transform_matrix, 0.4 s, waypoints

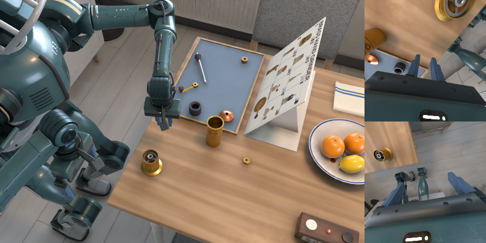R 341 -230 1021, 0 0 -100, 0 -100 0, 110. L 431 105 857, -3 14 -99, -98 -22 0, 27. Base. Camera 727 -552 1843, -20 56 -81, 94 33 0
right matrix: 1.000 0.000 0.000 0.341 0.000 -1.000 0.001 -0.230 0.000 -0.001 -1.000 1.021; gripper: 0.110
left matrix: 0.214 -0.976 -0.027 0.431 -0.966 -0.216 0.142 0.105 -0.144 -0.004 -0.990 0.857; gripper: 0.027
base: 0.000 0.000 0.000

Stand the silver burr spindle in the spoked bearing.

right matrix: 1.000 0.000 0.000 0.340 0.000 -1.000 0.000 -0.230 0.000 0.000 -1.000 1.021
left matrix: 0.323 -0.940 -0.113 0.436 -0.886 -0.342 0.314 0.249 -0.333 -0.002 -0.943 0.846; gripper: 0.042
